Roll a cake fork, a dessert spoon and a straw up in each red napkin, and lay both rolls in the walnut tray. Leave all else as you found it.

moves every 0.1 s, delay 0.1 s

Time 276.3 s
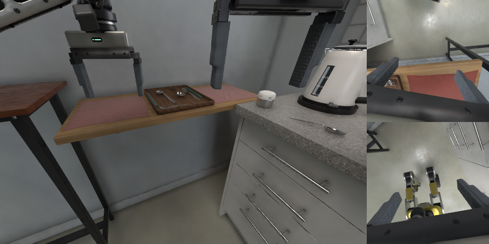C529 R525512300500600500600500508110e587491285 L457527332500600500400500491110e412504285 E495529

hold
R500499500 L500498500
R500495500e500494500 L500494500e500494500
R500489500e500488500 L500489500e500489500
R500483500e500483500 L500484500e499484500
R500479500e500480500 L500480500e500480500
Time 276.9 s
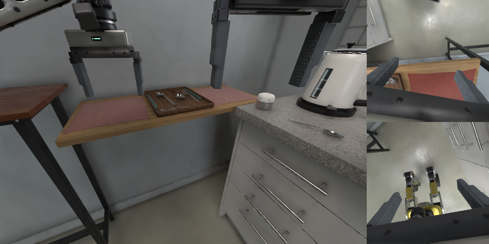C529 R525512300500600500600500508110e587491285 L457526332500600500400500491110e412504285 E495529

R500475500e499478500 L500475500e501477500
R500474500e498477500 L500474500e502477500
R500476500e499478500 L500476500e501477500
R500479500e500479500 L500479500e500478500
R500480500e500479500 L500479500e500479500
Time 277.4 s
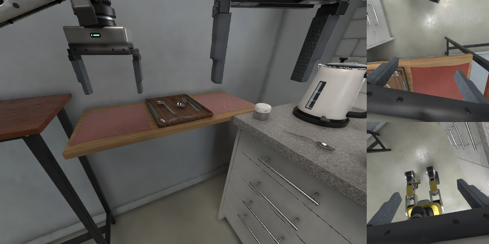C529 R525511300500600500600500508110e586491285 L457525332500600500400500492110e413503285 E495529

R500479500e500479500 L500479500e500479500
R500478500e500479500 L500479500e500479500
R500480500e501479500 L500480500e500479500
R500481500e501479500 L500480500e500479500
R500480500e500479500 L500480500e500479500
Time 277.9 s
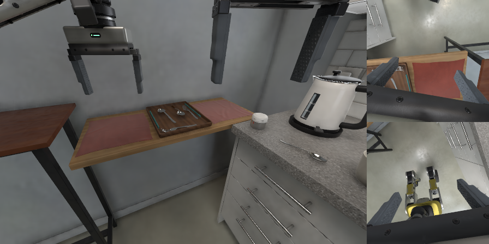C529 R525511300500600500600500508110e586491285 L457525332500600500400500491110e413503285 E495529

R500479500e500480500 L500480500e500480500
R500480500e500480500 L500480500e500480500
R500480500e500480500 L500479500e500480500
R500480500e500480500 L500479500e500480500
R500480500e500480500 L500481500e500480500
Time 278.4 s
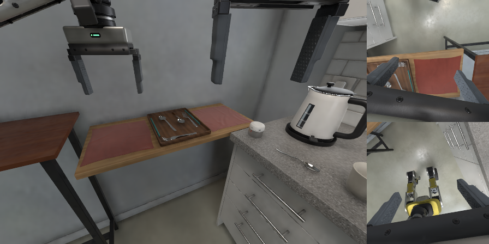C529 R525511300500600500600500508110e586491285 L457525332500600500400500491110e413503285 E495529

R500481500e500480500 L500481500e500480500
R500481500e501480500 L500481500e500481500
R500484500e502481500 L500484500e498482500
R500489500e502485501 L500489500e497486500
R500495500 L500495500
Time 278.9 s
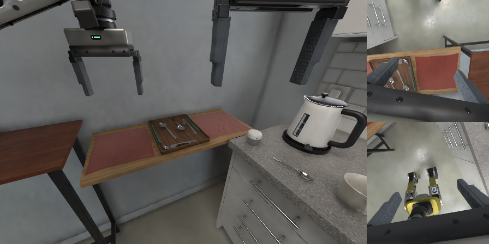C529 R525512300500600500600500508110e587491285 L457526332500600500400500491110e412504285 E495529

hold
hold
hold
hold
hold
E502512
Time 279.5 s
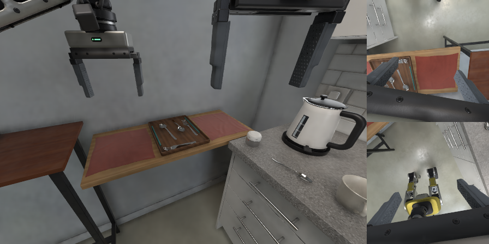C529 R525512300500600500600500508110e587491285 L457526332500600500400500491110e412504285 E495529

E505538
E509572
E513599
E514611
E513604
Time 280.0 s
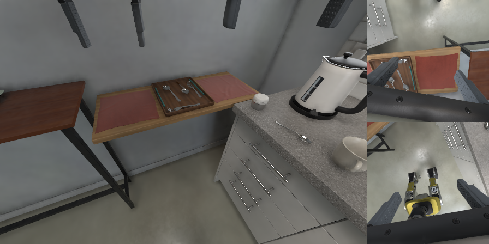C550 R528505302500600500600500504110e590484284 L462519337500600500400500496110e415496293 E498550

E510578
hold
hold
hold
hold
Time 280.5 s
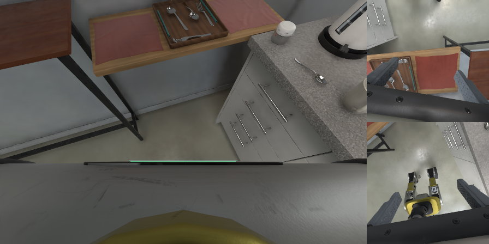C566 R531500305500600500600500500110e591479285 L466514343500600500400500500110e417492300 E500566

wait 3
E498493
E493471
E486443
E482424
E482426
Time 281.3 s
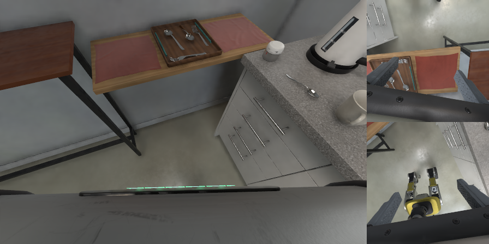C555 R528503303500600500600500505110e589482286 L461517338500600500400500495110e414495293 E497555

E488449
hold
hold
hold
hold
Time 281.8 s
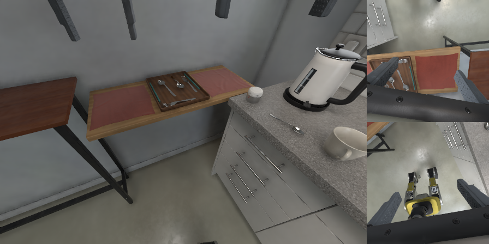C545 R525507302500600500600500509110e587486287 L457521334500600500400500491110e412498287 E495545

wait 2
B501500499
B506500491
B517500476
L501501502 B529499460
B539498446
R502501502 L502501503 B545497437
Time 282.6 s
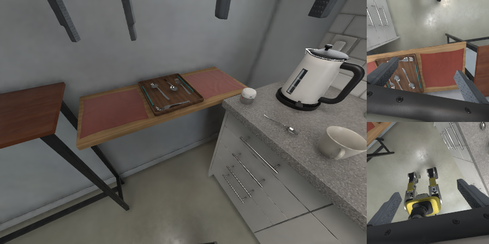C545 R525507302500600500600500509110e588486288 L457521334500600500400500491110e414498292 E495545

B547497433
B547497434
B543498439
B536498449
B526499463
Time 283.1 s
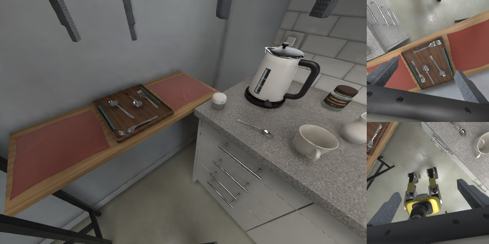C545 R525507302500600500600500509110e588486287 L457521334500600500400500491110e413498290 E495545

B514499479
R499499498 L499499497 B505500496
R498499498 L498499497 B503500510
B507500523
B513501534
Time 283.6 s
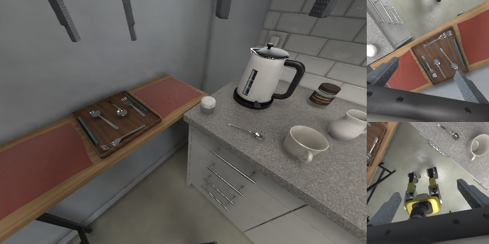C545 R525506302500600500600500509110e586486290 L457520334500600500400500491110e411498287 E495545

L499501502 B517501545
R499500501 B521501554
B524501562
R499500501 L499500500 B526502568
B528502573
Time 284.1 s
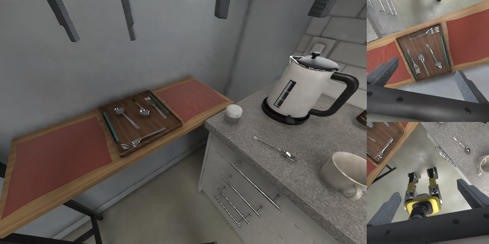C545 R524506302500600500600500509110e584486291 L456521334500600500400500491110e410498286 E495545

B529502576
B529502577
B528502575
B526502571
B524501566
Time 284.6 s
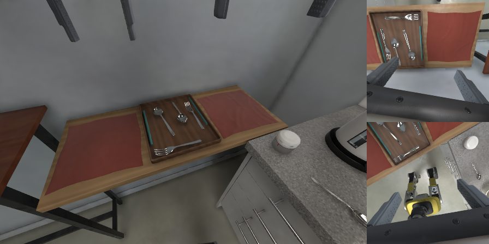C545 R524507302500600500600500509110e584485291 L456521334500600500400500491110e410498286 E495545

B522501559
B519501550
B515501540
B511500529
R501500498 L501500499 B507500518
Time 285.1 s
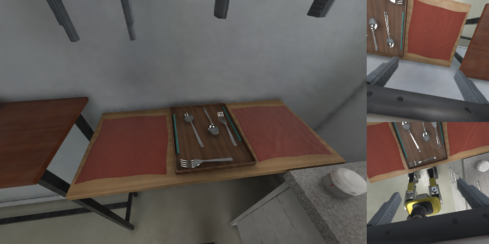C545 R524507302500600500600500509110e586485289 L456521334500600500400500491110e411498287 E495545

R502500499 L503500500
L502500500
hold
hold
hold
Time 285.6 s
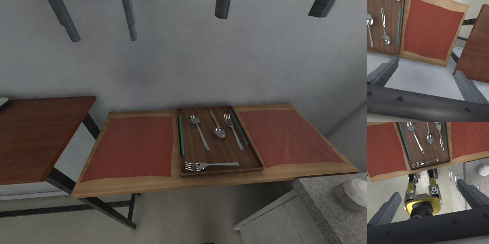C545 R525507302500600500600500509110e587486288 L457521334500600500400500491110e412498288 E495545

L503506500500500500497
L506513500500500500490e498501500
L509520501e498498498
L512525501500500500491e499497497
L514531501e500503501
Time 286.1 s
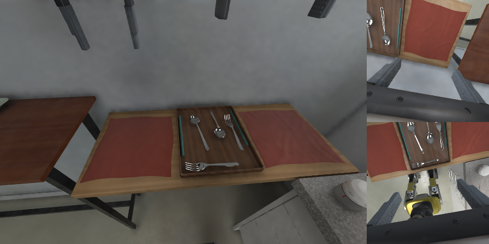C545 R525507302500600500600500509110e587486288 L460528334500600500400500491091e412498287 E495545

L516533502500500500492
L517534503
L518534502500500499491
L520533501
L522531501500500500492
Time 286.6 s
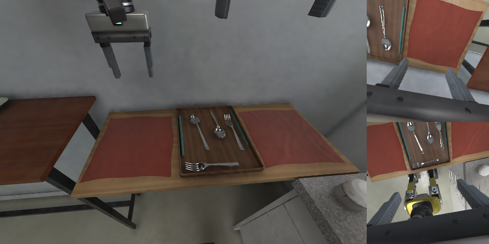C545 R525506302500600500600500509110e587486288 L469546335500600500400500491074e414504291 E495545

L523529501500499500500
L523527501500498500494
L524527501500497500500
L525527501501497500493
L526526500500497500500e519509508
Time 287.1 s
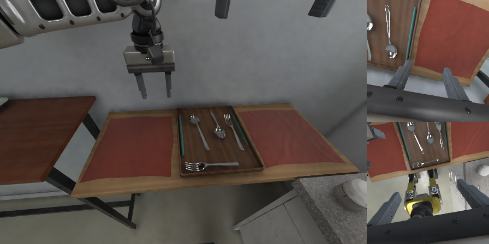C545 R525506302500600500600500509110e587486288 L482561336500600500401500488053e423511297 E495545

L527525500500497500493e522508508
L530524500500496499500e523509507
L531524500500496499494
L532522500500497500500
L532521499500497500494
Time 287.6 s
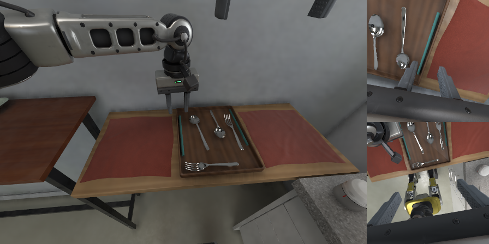C545 R525507302500600500600500509110e587486288 L498575336500600499402500481040e437516301 E495545

L530519500501497500500
L526516501501497500500
L520511502500498499500
L513508502500498499500
L506504501
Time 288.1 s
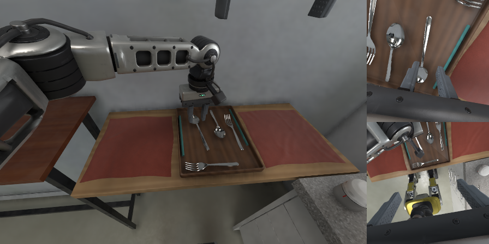C545 R525507302500600500600500509110e587486288 L511584336500600499403500476034e449521302 E495545

L502501500500500500503
L500500500
L500500500500500500496
hold
hold
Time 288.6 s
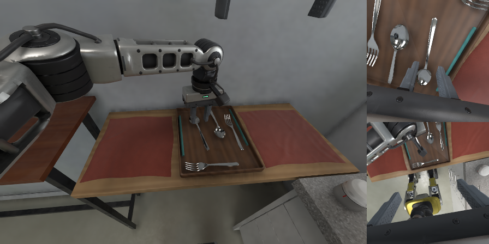C545 R525507302500600500600500509110e587486288 L513584336500600500403500476032e450522302 E495545

L499504500
L500508500
L501513500
L502516500501500500503
L502517501
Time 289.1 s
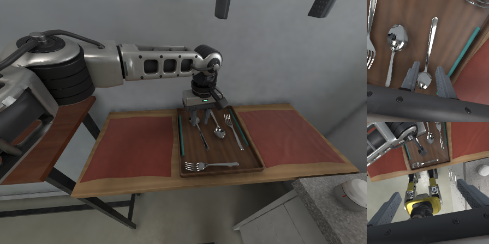C545 R525507302500600500600500509110e587486288 L513589337500600500403500475035e450524302 E495545

L501517502500501500495
L500514502
L501510501500500500500
L501505500
hold
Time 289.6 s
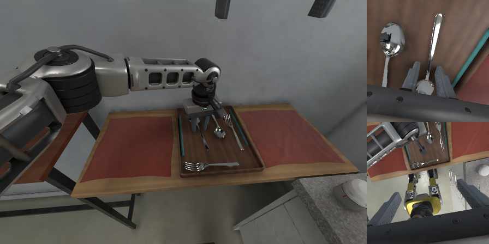C545 R525507302500600500600500509110e587486288 L513596337500600500403500476030e452528302 E495545

hold
L499500500500500500495
hold
L500499500500500500495
hold
L500500500500500500495
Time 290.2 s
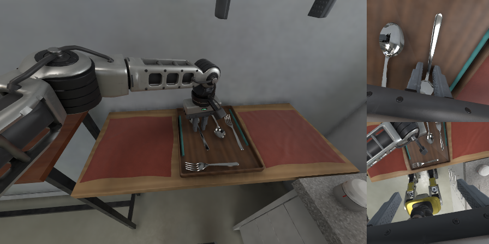C545 R525507302500600500600500509110e587486288 L513596337500600500403500476020e451528302 E495545

hold
L500500500500500500495
hold
L500500500500500500497
hold
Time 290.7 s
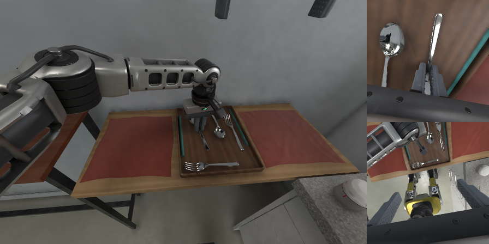C545 R525507302500600500600500509110e587486288 L513596337500600500403500476006e451528302 E495545

L500500500500500500497
hold
hold
L500500500500500500505
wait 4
L500493500
L499486500500499500500
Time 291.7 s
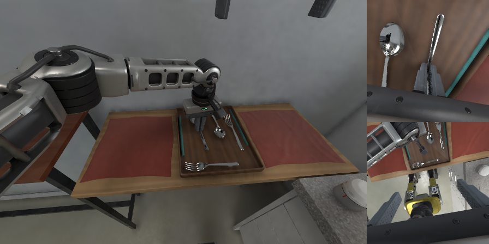C545 R525507302500600500600500509110e587486288 L513596337500600500403500476005e451527302 E495545

L496477500500498500500
L493472499500497500500
L491477499500493501500
L489488497500489501500
L487494496500486500500
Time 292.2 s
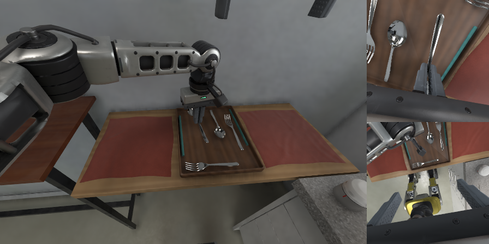C545 R525507302500600500600500509110e587486288 L510584337499600500405500468005e447521302 E495545

L484495496500485500500
L482496494499485500500
L481497492499485500500
L479498490500485500500
L477498488500485500500
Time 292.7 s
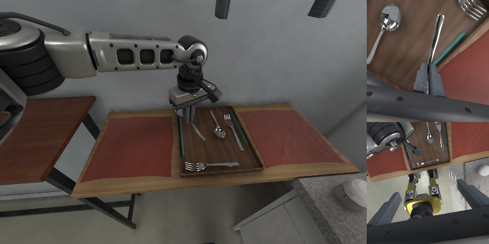C545 R525507302500600500600500509110e587486288 L501582333500600500418500443005e435518301 E495545

L476499488500485500500e474491494
L476500490500485500500
L476499492499485500500
L476499493499485500500
L478499493500485500500
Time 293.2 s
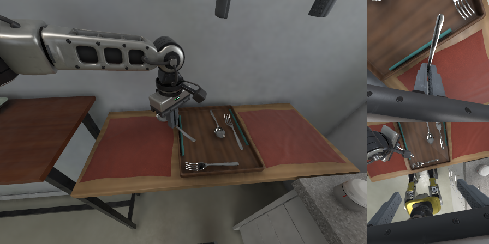C545 R525506302500600500600500509110e587486288 L487581328500600500438500422005e421514297 E495545

L479498492500486501500
L477499492500486501500
L475501492500485500500
L473502492500485500500
L471503493500485500500
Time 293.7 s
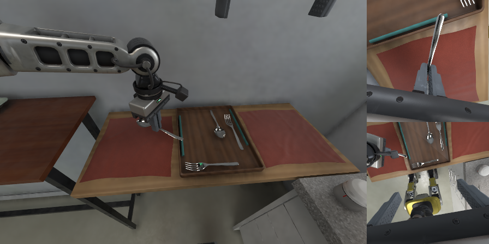C545 R525506302500600500600500509110e587486288 L475581323500600500462500407005e409513292 E495545

L471505493499485500500
L472506493499485500500e479499486
L475507494500485500500
L478507494500485500500
L483507496500485501500
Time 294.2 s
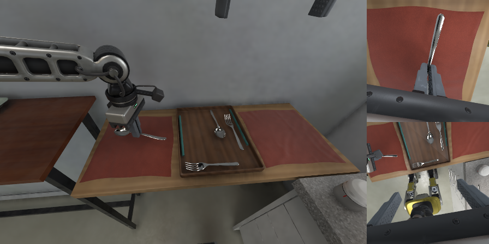C545 R525506302500600500600500509110e587486288 L460584320500600500490500400005e397514284 E495545

L488509498500486501500
L494515499500491500500
L498520500500496500500
L499521500
L499517500
